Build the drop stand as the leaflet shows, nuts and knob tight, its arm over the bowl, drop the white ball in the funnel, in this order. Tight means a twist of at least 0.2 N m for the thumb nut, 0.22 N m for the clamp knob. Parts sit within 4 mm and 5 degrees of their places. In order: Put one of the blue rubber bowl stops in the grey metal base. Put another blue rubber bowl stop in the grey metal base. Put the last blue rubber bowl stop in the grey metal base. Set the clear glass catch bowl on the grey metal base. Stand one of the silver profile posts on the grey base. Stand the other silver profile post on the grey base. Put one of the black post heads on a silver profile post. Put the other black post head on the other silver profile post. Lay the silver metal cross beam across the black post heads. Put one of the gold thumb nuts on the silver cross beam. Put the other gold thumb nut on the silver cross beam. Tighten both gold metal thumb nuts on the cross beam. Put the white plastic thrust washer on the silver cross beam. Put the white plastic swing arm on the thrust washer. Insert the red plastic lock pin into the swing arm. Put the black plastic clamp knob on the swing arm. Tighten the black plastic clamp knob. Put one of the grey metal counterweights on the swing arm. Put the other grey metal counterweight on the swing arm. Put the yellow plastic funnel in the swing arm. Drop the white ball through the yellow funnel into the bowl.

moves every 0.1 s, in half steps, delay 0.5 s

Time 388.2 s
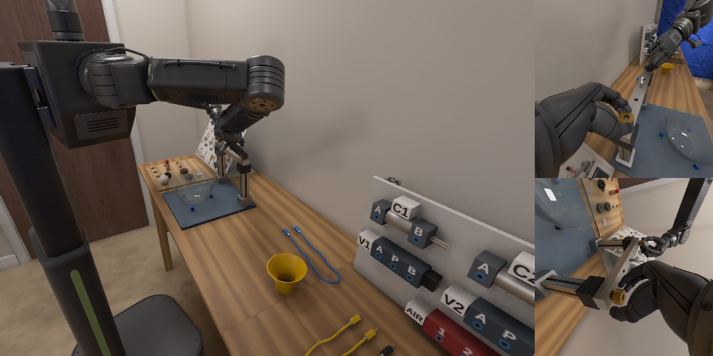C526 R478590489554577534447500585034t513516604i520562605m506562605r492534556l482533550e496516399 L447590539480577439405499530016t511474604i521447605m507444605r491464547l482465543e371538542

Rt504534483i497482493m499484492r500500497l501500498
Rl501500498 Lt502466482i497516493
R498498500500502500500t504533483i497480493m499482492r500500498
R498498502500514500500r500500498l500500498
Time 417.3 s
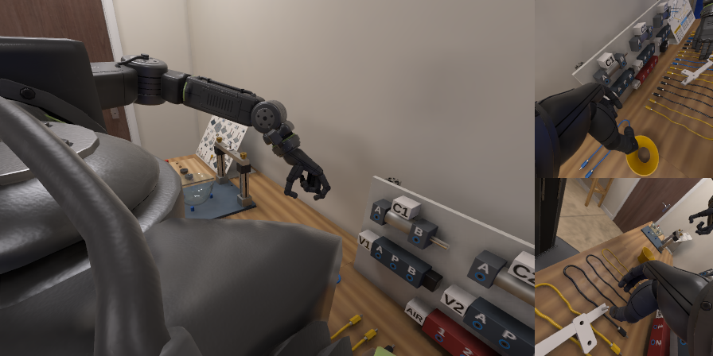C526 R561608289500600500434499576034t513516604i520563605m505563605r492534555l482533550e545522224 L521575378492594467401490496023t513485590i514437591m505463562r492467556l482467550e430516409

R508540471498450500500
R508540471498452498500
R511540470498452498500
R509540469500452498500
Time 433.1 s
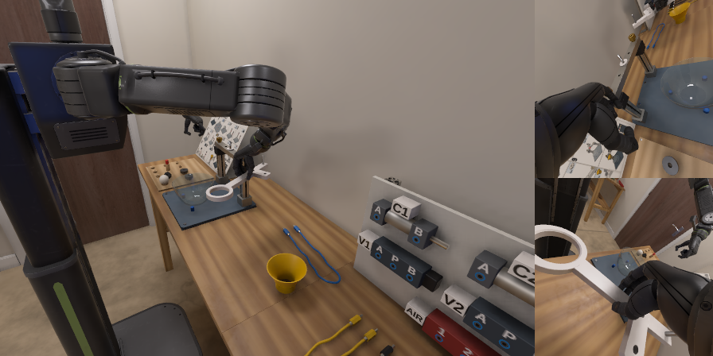C526 R481591447500600499415501552018t513523604i518554606m503554606r490554603l477550592e494518371 L418589539498600494402499521023t513485590i514437591m505463562r492467556l482467550e328519536

R426456621502526500500e463460615 L496500501
R426456621502526500500
R429466618502524498500
R433478608502524498500
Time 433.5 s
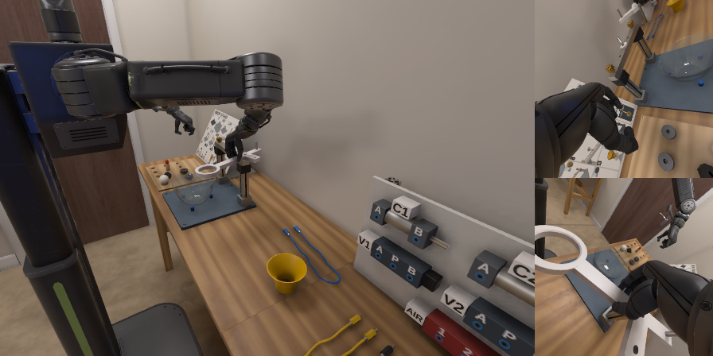C526 R471584468500600498423501564018t513523604i518554606m503554606r490554603l477550592e494513387 L405592552500600499402501521023t513485590i514437591m505463562r492467556l482467550e320519532

R447498591502520498500e447490591
R462516571502518500500
R478524546
R489524524t502522492m501493497r500497499
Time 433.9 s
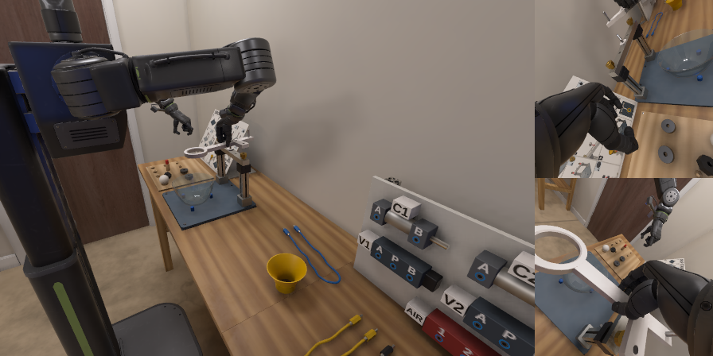C526 R460577488500600498433501574018t513523604i518554606m503554606r490554603l477550592e489507405 L403592553500600500402500521023t513485590i514437591m505463562r492467556l482467550e319519531

R496516507502502498500
R500508500502502498500
hold
R498498498t502524491
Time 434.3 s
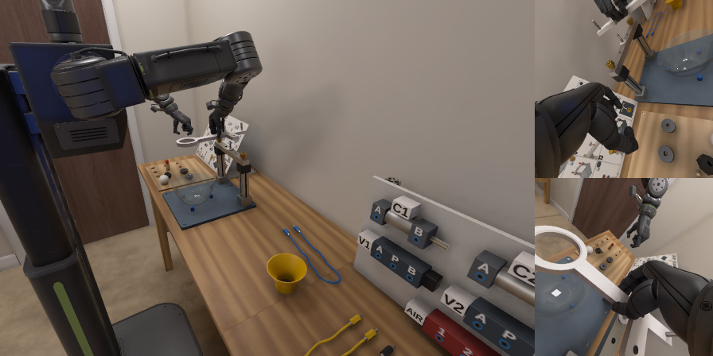C526 R450576505500600498442502581018t513523604i518554606m503554606r490554603l477550592e481504420 L403592554500600500402500521023t513485590i514437591m505463562r492467556l482467550e319519531

hold
hold
hold
hold
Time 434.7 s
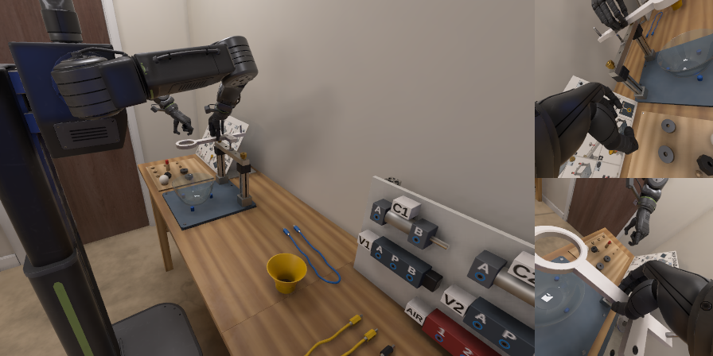C526 R449579508500600498444501583018t513523604i518554606m504554606r489554602l477550592e479506424 L403592553500600500402500521023t513485590i514437591m505463562r492467556l482467550e319519531

R501498494 L502498492
R502498492
hold
hold
hold
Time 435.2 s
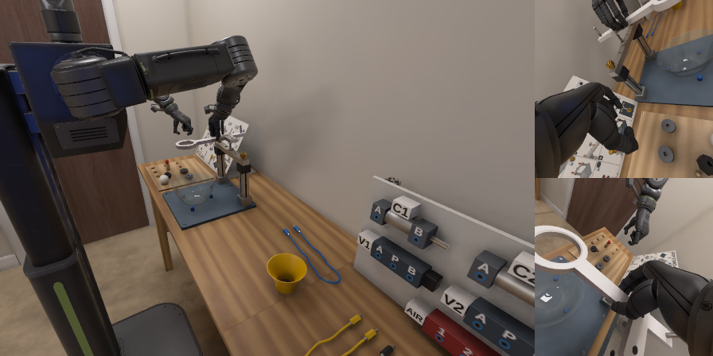C526 R449580508500600499444501583018t513523604i518554606m504554605r489554602l477550592e479506424 L403592553500600500402500521023t513485590i514437591m505463562r492467556l482467550e319519531

R503498497500498502500
R507498497
R511498496499498504500
R513498495499498504500
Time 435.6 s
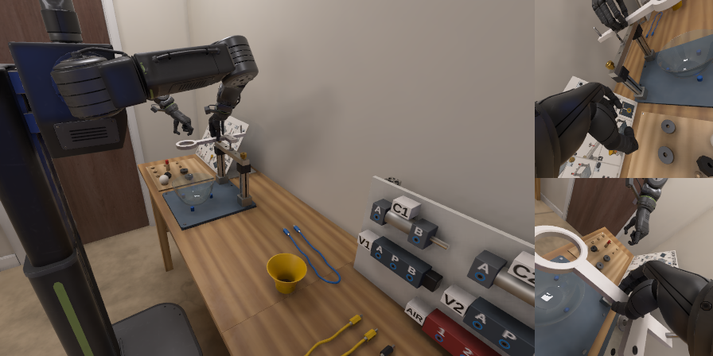C526 R449580508500600499444501583018t513523604i518554606m504554605r489554602l477550592e479506423 L403592553500600500402500521023t513485590i514437591m505463562r492467556l482467550e319519531

hold
R505498495500498502500 L499496496
hold
hold
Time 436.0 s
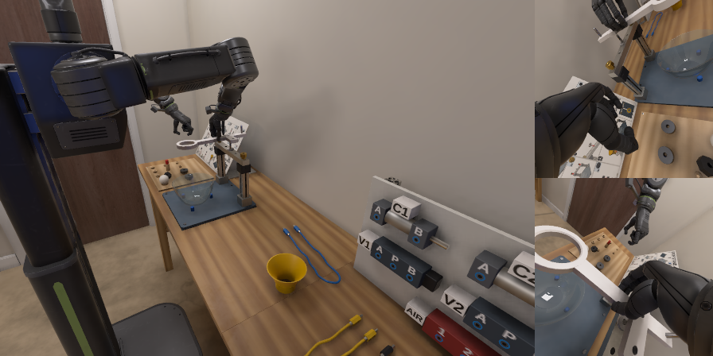C526 R450580508499600499444501583018t513523604i518554606m504554605r489554602l477550592e480507423 L403592553500600500402500521023t513485590i514437591m505463562r492467556l482467550e319519531

hold
R500500498500500498500
R500504498
R500508498
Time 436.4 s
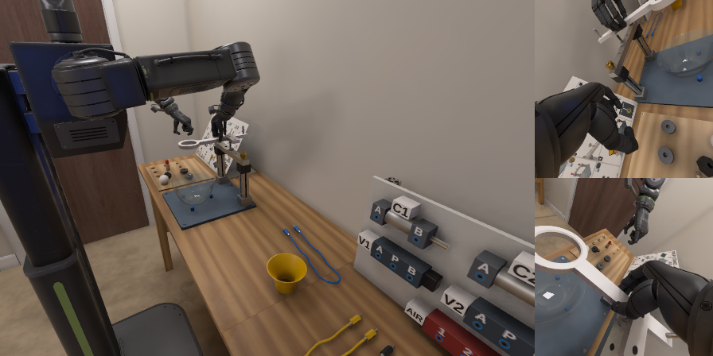C526 R452580508497600498443500582018t513523604i518554606m504554605r489554602l477550592e480509422 L404592553500600500402500521023t513485590i514437591m505463562r492467556l482467550e319519531

R499510496
R499512496
R499512496
R499510496
R501506496
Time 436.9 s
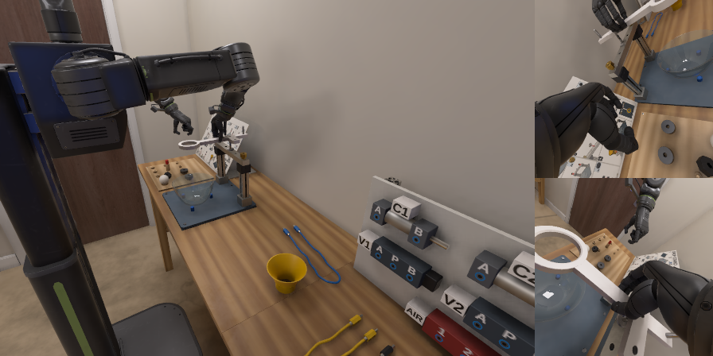C526 R452580508498600498443500582018t513523604i518554606m504554605r489554602l477550592e480510422 L403592553500600500402500521023t513485590i514437591m505463562r492467556l482467550e319519531

hold
hold
hold
R499506496
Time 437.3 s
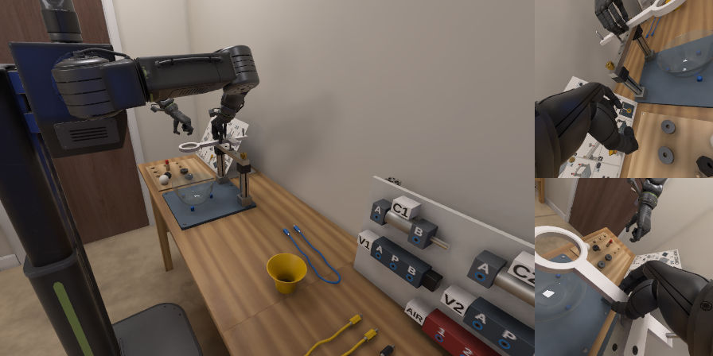C526 R452582508498600498443500582018t513523604i518554606m504554605r489554602l477550592e480511423 L403592553500600500402500521023t513485590i514437591m505463562r492467556l482467550e319519531

R499514496
R497526495
R497530497
R498528498
R498520498
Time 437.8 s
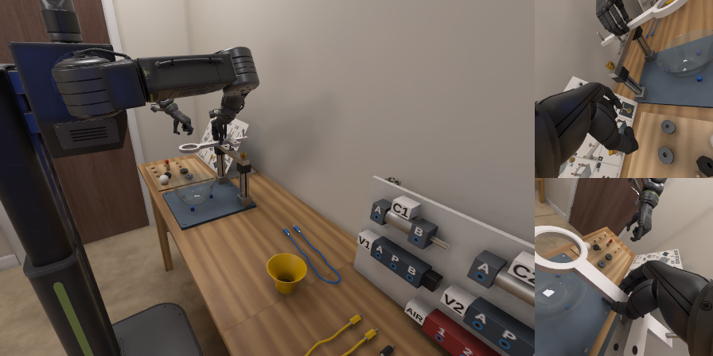C526 R452583508498600498443500582018t513523604i518554606m504554605r489554602l477550592e480512423 L403592553500600500402500521023t513485590i514437591m505463562r492467556l482467550e319519531

hold
R499504496
hold
hold
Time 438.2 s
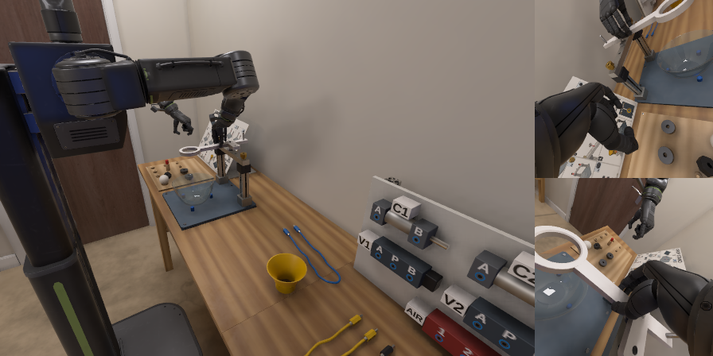C526 R452587508498600498443500582018t513523604i518554606m504554605r489554602l477550592e480514423 L403592553500600500402500521023t513485590i514437591m505463562r492467556l482467550e319519531

hold
Rt500513497i499493498m500497499r500499500 L491508504
Rt501500500i500499500m500499500r500499500 L479520512
Rt500499500i500501500m500501500r500501500l500501500 L453542529
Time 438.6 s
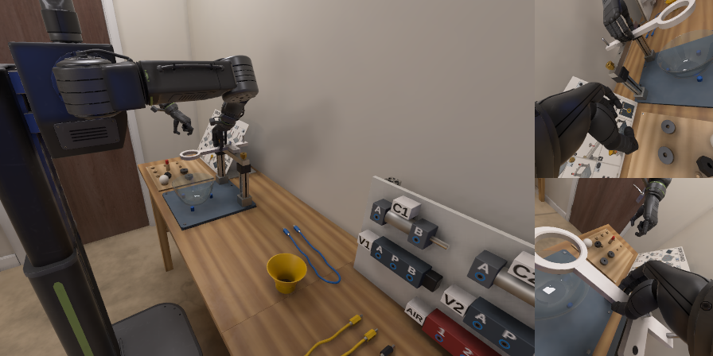C526 R452590508498600498443500582018t513523604i518554606m504554605r489554602l477550592e480516423 L403592553500600500402500521023t513485590i514437591m505463562r492467556l482467550e319519531

R501496496t500499500i500502500m500502500r500502500l500502500 L431560542
R501492496t500499500i500502500m500503500r500503500l500503500e499494504 L413574553
R501482496t500498500i500503500m500503500r500503500l499503500e500488502 L404582557
R505464489500502500500t500493500i500508500m500508500r500509500l500510500e506474493 L402586556
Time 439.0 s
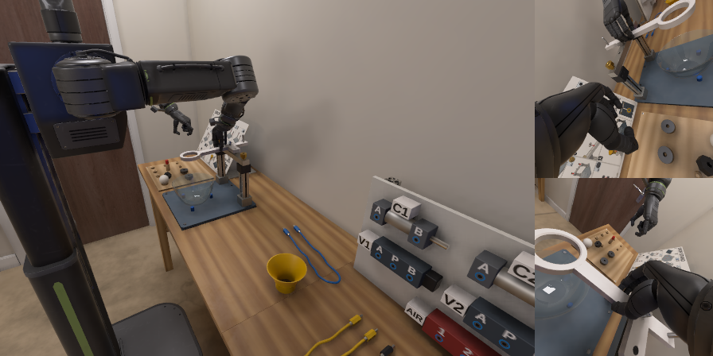C526 R452590508498600498443500582019t513522605i518554606m504554606r489554602l477550592e480516423 L403593553500600500402500521023t513485590i514437591m505463562r492467556l482467550e319519531

R511448480500504500500r500509500l499514500e510458484 L406582555
R514446472t499495500l500511500e513456476 L425566545
R517454469500504500500l500507500e514462472 L446548531
R517464467500504500500t499500500 L463534519
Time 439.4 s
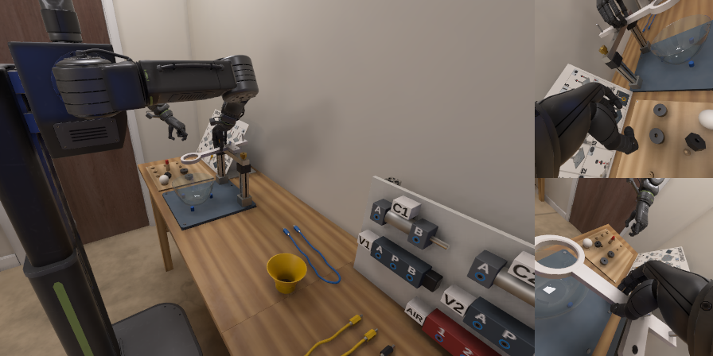C526 R452590507498600498443500582024t513520605i518557606m504557606r489556603l477552592e480516423 L392602560500600499402501522023t513485590i514437591m505463562r492467556l482467550e319520531

R519468467500506500500l500501500 L472528514
R523474462500506500500 L475528513502502500500
R535482442500510500500 L479526510
R551494419500512500500 L483526504
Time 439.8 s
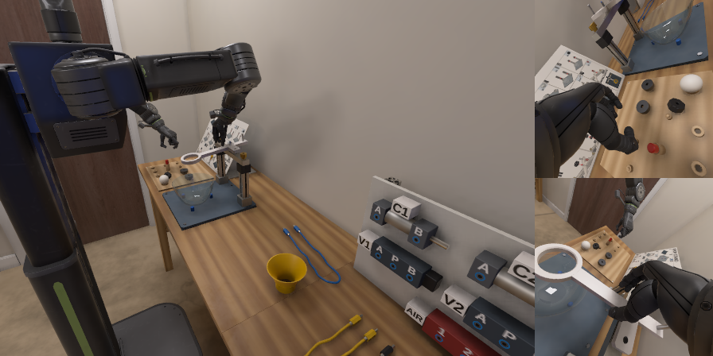C526 R453582505498600498444500583038t513514605i518564606m504564606r489565603l477565592e482510421 L378616569501600499402501521023t513485590i514437591m505463562r492467556l482467550e322521533

R568508396500514500500e537484406 L490516500
R577522384500514500500e535490397
R581532383500514498500
R581538385500514498500
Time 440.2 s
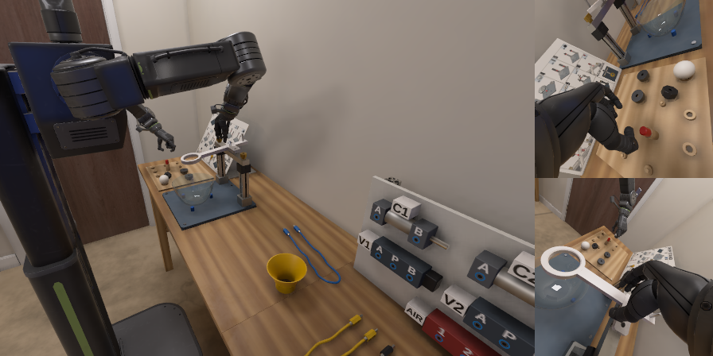C526 R457577500498600499447500585038t512514605i518565606m504564606r489566603l477567592e484505415 L373621572500600500402501522023t513485590i514437591m505463562r492467556l482467550e326524535

R581540385500514498500
R579538384500514500500e516526389
R577538382498514500500e510538381
R577536382498514500500
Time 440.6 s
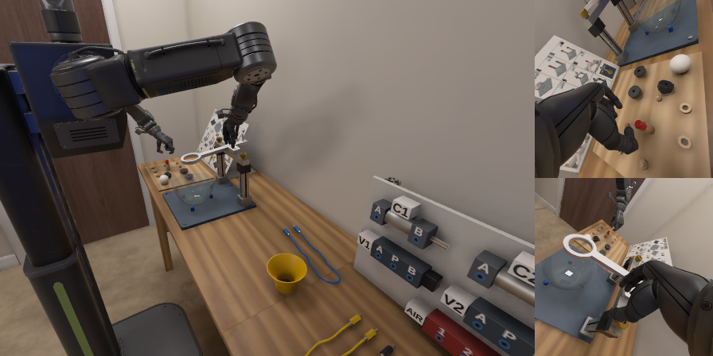C526 R468579484499600500454500589038t512514605i518565606m504564606r489566603l477567592e490501401 L372624573501600500403501522023t513485590i514437591m505463562r492467556l482467550e326527535

R574534387498514498500
R565532398500514498500
R552526419500510498500
R535518444
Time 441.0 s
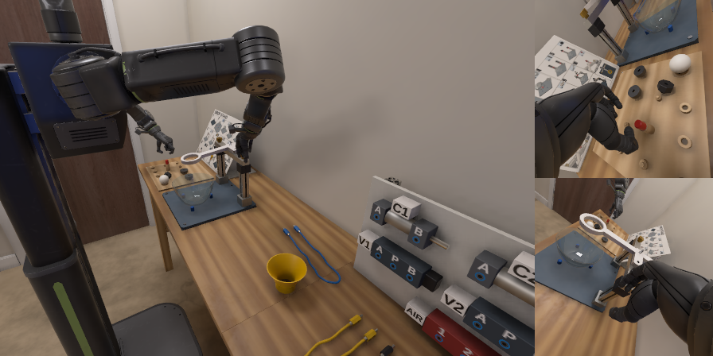C526 R479585468499600500460499592038t512514605i518565606m504564606r489566603l477567592e494504383 L371624573500600500403500522023t513485590i514437591m505463562r492467556l482467550e327527535

R519508469498504500500
R507502485
hold
R501500496500500500500
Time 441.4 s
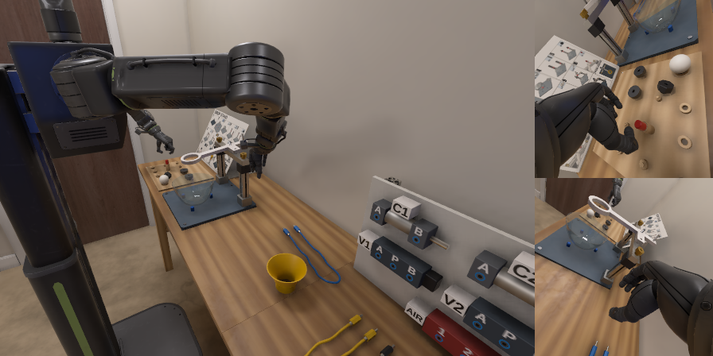C526 R493591448500600500468500595038t512514605i518565606m504564606r489566603l477567592e493511364 L372624573500600500403500522023t513485590i514437591m505463562r492467556l482467550e327527535

hold
hold
R498498498
hold
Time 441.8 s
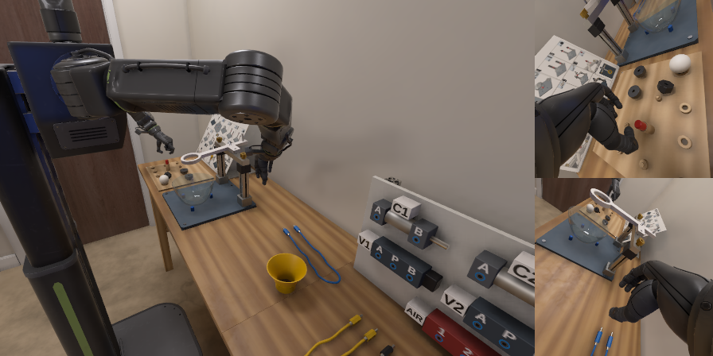C526 R496593443500600500471500596038t512514605i518565606m504564606r489566603l477567592e492513358 L372624573500600500403500522023t513485590i514437591m505463562r492467556l482467550e327527535

Lt500501502i500498503m500500502
Lt501505508i500492510m499498514
Lt502514513i501482513m499487531
Lt501521511i505479509m500460539
Lt501520505i505487504m501451528
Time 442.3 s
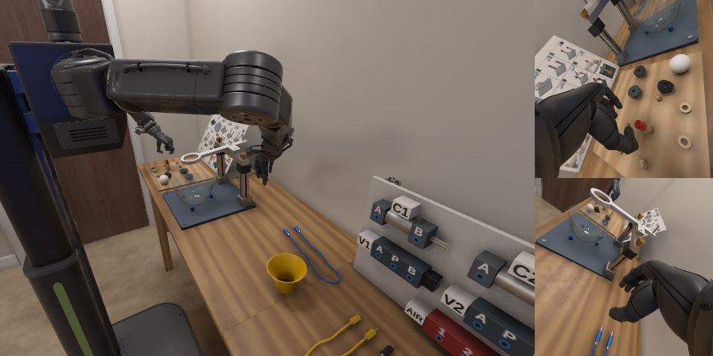C526 R496593443500600500471500596038t512514605i518565606m504564606r489566603l477567592e492514357 L372624573500600500403500522023t513485590i514437591m505463562r492467556l482467550e327527535

Lt498512500i504494500m501467512
Li503498500m501481501
Lm500492499
Lt499499500i501501500m500499499
Lt500493501i500508501m500508499
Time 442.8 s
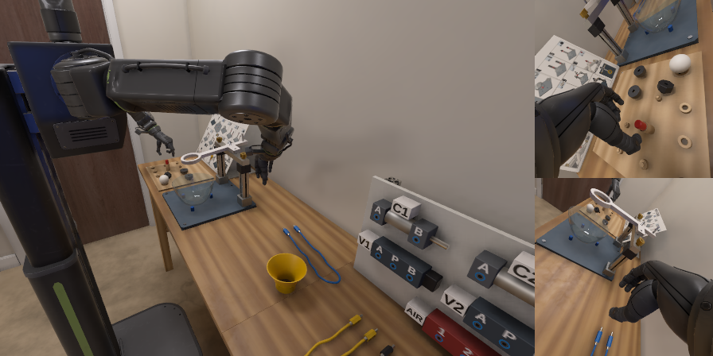C526 R496593443500600500470500596038t512514605i518565606m504564606r489566603l477567592e492513357 L372624573500600500403500522052t515499604i515417605m504450594r492467556l482467550e327527535

Lt500488501i500513501m500511500
Lt500485501i500513500m500512500
Lt500488500i500511500m500512500
Lt500488500i500511500m500512500
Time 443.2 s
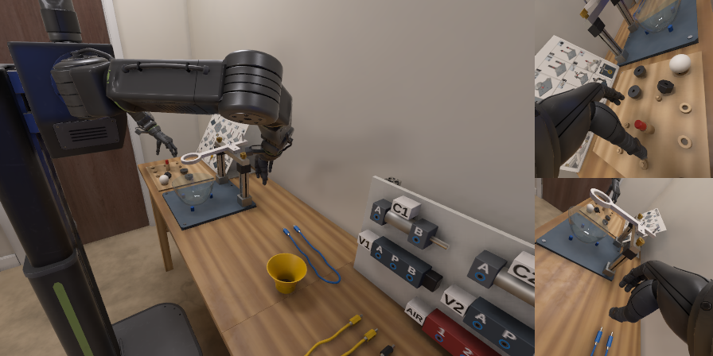C526 R496593443500600500470500596038t512514605i518565606m504564606r489566603l477567592e492513357 L372624573500600500403500522081t513510603i520412605m505412606r492467556l482467550e327527535

Lt500487500i500512500m500512500
Lt500496500i500501500m500501500
Lt500501500i500501500m500501500
Lt500498500i500503500m500504500
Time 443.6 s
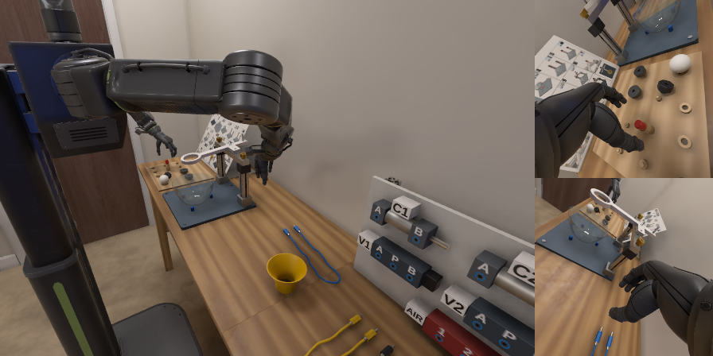C526 R496593443500600500470500596038t512514605i518565606m504564606r489566603l477567592e492513357 L372624573500600500403500522063t513499605i520424605m505423605r492467556l482467550e327527535

Lm500505500
Lt500495500
Li500502499m500502499
Lt499500500i500501500m500501500
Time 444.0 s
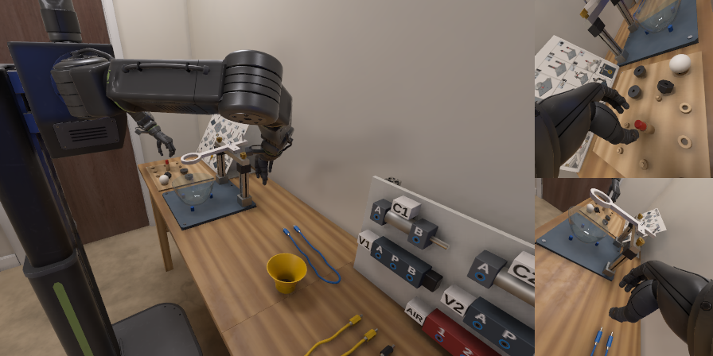C526 R496593443500600500470500596038t512514605i518565606m504564606r489566603l477567592e492514357 L372624573500600500403500522039t513486605i520435606m505435605r492467556l482467550e327527535

Lt500499500
hold
hold
hold
hold
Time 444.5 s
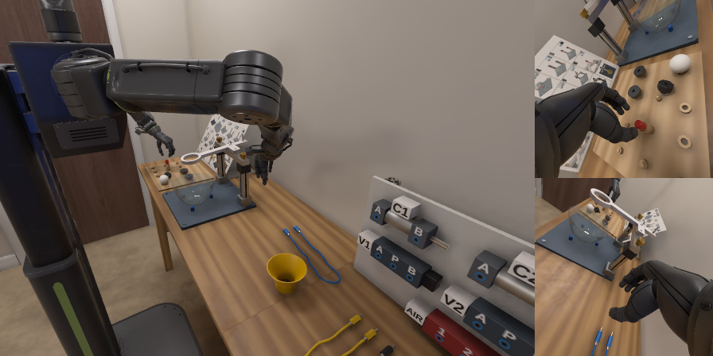C526 R496593443500600500470500596038t512514605i518565606m504564606r489566603l477567592e492513357 L372624573500600500403500522030t513482605i520440605m505440605r492467556l482467550e327527535

L498506498
L497516497
L495530497
L495542497
L495542497
L497534497
L498520498
hold
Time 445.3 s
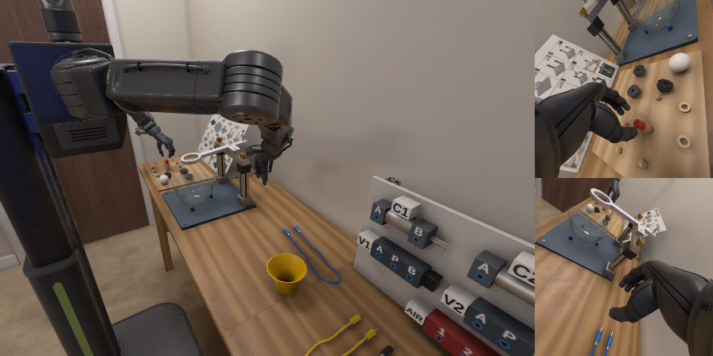C526 R496593443500600500470500596038t512514605i518565606m504564606r489566603l477567592e492513357 L371625573500600500403500522030t513482605i520440606m505440605r492467556l482467550e327528535

hold
hold
Lt500498500i500502500m500501500
Lt500494500i500506500m500505500
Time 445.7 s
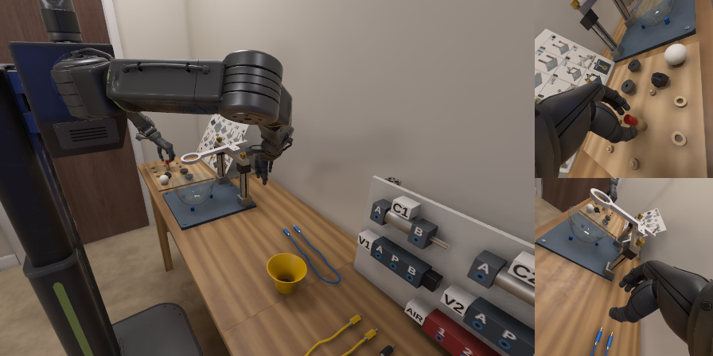C526 R496593443500600500470500596038t512514605i518565606m504564606r489566603l477567592e492514357 L371632573500600500403500522030t513482605i520440606m505440605r492467556l482467550e329534534

Lm500505500
Lt500495500i500506500m500505500
Lt500495500i500506500m500505500
Lt500495500i500506500m500505500
Lt500495500i500506500m500505500
Lt500499500i500503500m500505500
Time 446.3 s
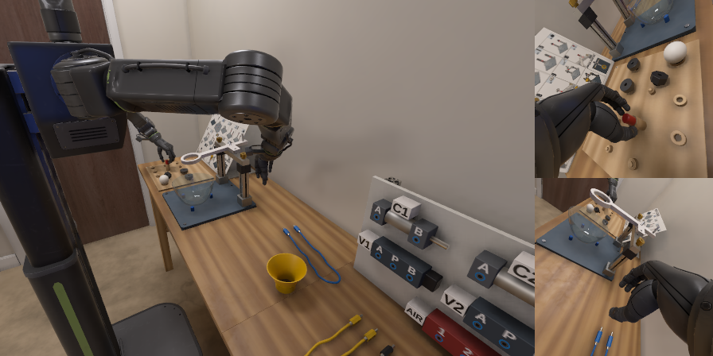C526 R496593443500600500470500596038t512514605i518565606m504564606r489566603l477567592e492513357 L371633573500600500403500522026t513480605i520442606m505441605r492467556l482467550e329535534

Li500501499m500506499
Lt500493498i499504499m500502499
Lt501487496i499506498m500502498r500500498l500500498
L499494496
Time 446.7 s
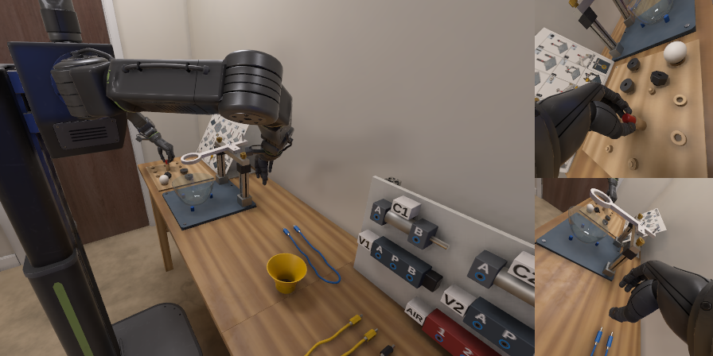C526 R496593443500600500470500596038t512514605i518565606m504564606r489566603l477567592e492513357 L371632573500600500403500522013t513474605i520449606m505448605r492467556l482467550e329535534

L499486496t501489497m500503498r500500497l501500498
L501474496m500505498l501500498
L500464498r500500498
L498456500r500500498l500500498
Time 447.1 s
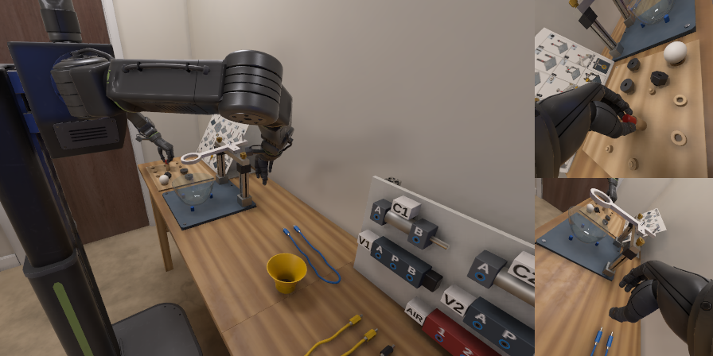C526 R496593443500600500470500596038t512514605i518565606m504564606r489566603l477567592e492513357 L371632573500600500403500522011t513474605i520451606m505451606r492467556l482467550e329535534

L498454498r500500498l500500498
L498458498t502489497m499505498r500500498
L498466498i498506498r500500498l500500498
L498476498r499499498
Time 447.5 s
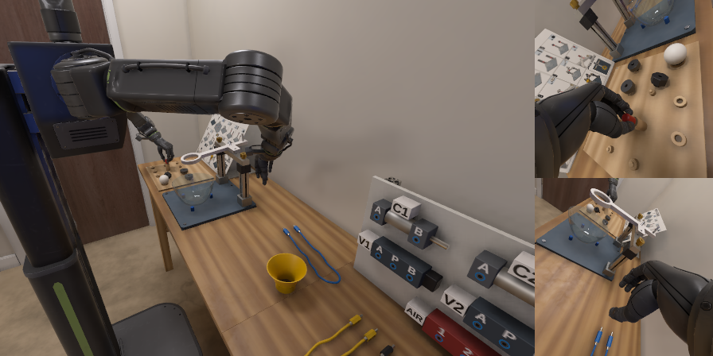C526 R496593443500600500470500596038t512514605i518565606m504564606r489566603l477567592e492513357 L371631573500600500403500522009t512472605i520451606m506450605r492467553l483467548e328533534

Ll500499499
Lt502488497i499507498l500499499
Lt502488496r500499499
Ll500499499
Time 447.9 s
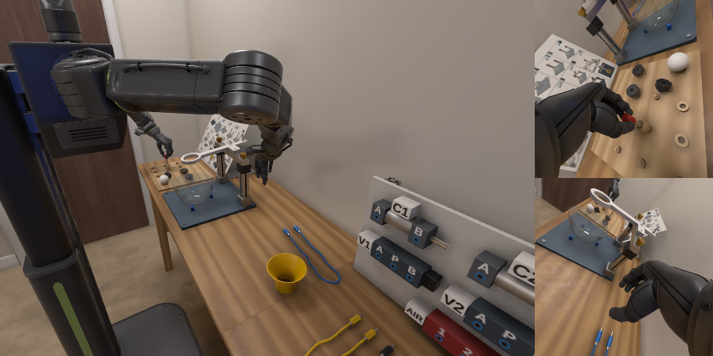C526 R496593443500600500470500596038t512514605i518565606m504564606r489566603l477567592e492513357 L371625573500600500403500522009t512472605i520452606m506450605r492467551l483467546e326528534

Lt502488496r500499499
L503496495i498508497m500506497r500499499
L513492488500504500500t502487496
L527482477500508500500r500499499
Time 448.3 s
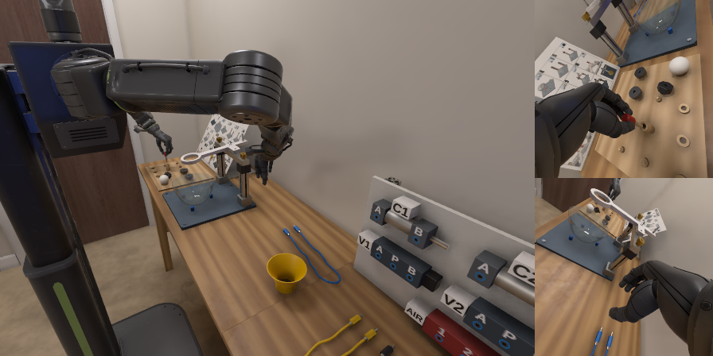C526 R496593443500600500470500596038t512514605i518565606m504564606r489566603l477567592e492514357 L371621573500600500403500522009t513472605i520451606m505450605r491466549l482466544e325526534

L549466464500516500500
L569452448500522500500
L588438435500526500500
L598432427500530500500
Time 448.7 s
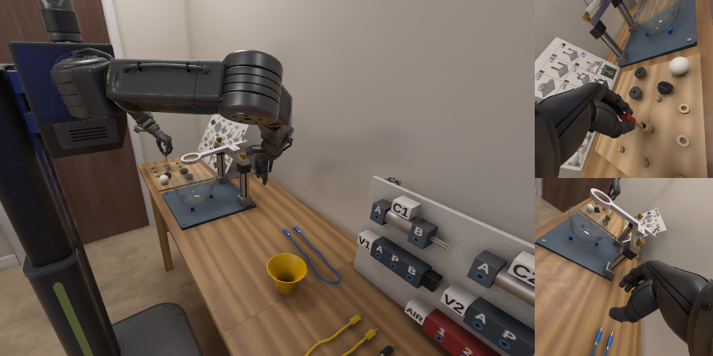C526 R496593443500600500470500596038t512514605i518565606m504564606r489566603l477567592e492514357 L371621573500600500403500522009t513472605i520451606m505450605r492465547l482465543e325526534

L605426425500530498500
L607426423500532498500
L607426423500532500500
L607424423500532500500
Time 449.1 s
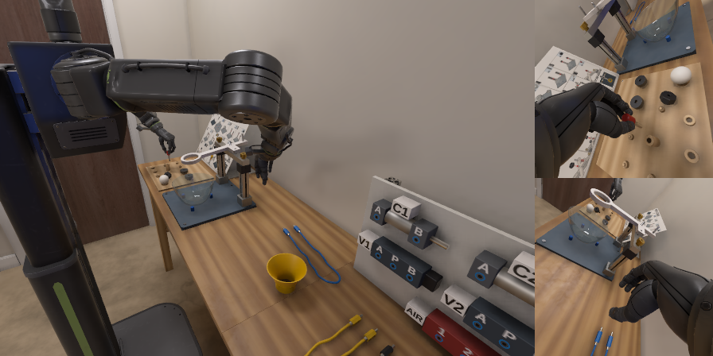C526 R496593443500600500470500596038t512514605i518565606m504564606r489566603l477567592e492513357 L377617568500600500404500529009t513472605i520452606m505451605r492464547l482465543e324523534

L609424424498530500500
L609424422498530500500
L609424422498530500500
L607426423500532500500
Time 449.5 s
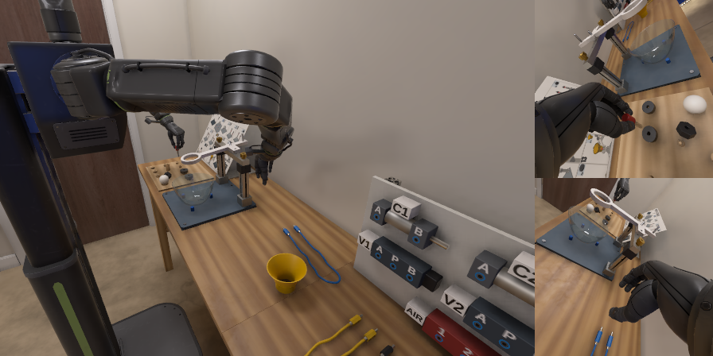C526 R496593443500600500470500596038t512514605i518565606m504564606r489566603l477567592e492513357 L394606556500600501411500545009t513472605i520452606m505451605r492464547l482465543e324521534

L607428423500532498500
L607430425500532498500
L607430425500532498500
L606428427500530500500
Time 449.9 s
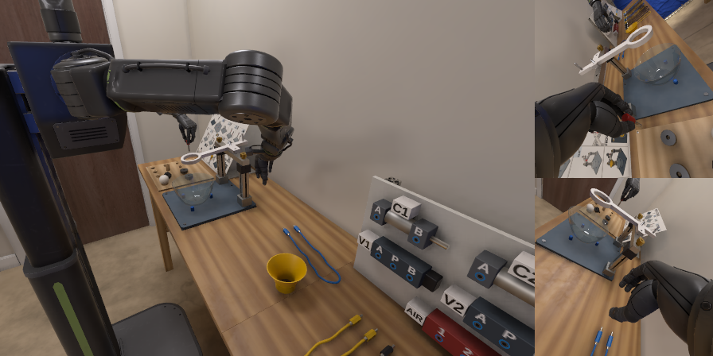C526 R496593443500600500470500596038t512514605i518565606m504564606r489566603l477567592e492513357 L412594544500600500420500560009t513472605i520452606m505451605r492464547l482465543e329525536

L608428427500530500500e629498510
L606428427498530500500e634468507
L606430427500532498500e635446501
L602442428500532498500e631438492
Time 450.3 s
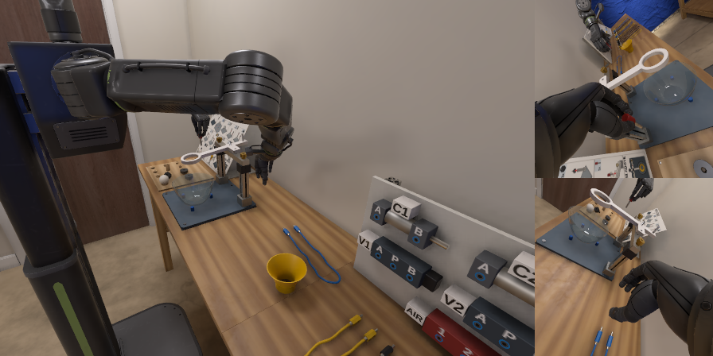C526 R496593443500600500470500596038t512514605i518565606m504564606r489566603l477567592e492513357 L429583532500600500432500573009t513472605i520452606m505451605r492464547l482465543e343532540

L593470430500530498500e625446482
L584502436500528500500e612464473
L566534451500524498500e592490471
L547550463500520498500e570514472
